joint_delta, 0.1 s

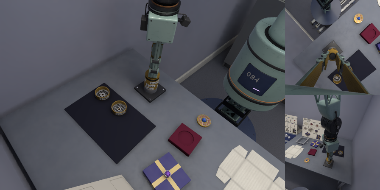R joints 31 34 133 0 13 -163, 501 -287 909, 0 0 -100, 74 67 0, 28. Torso joints 152. Camera 920 43 1422, -46 -41 -79, -73 68 7

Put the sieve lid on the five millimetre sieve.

R499502500499496501492
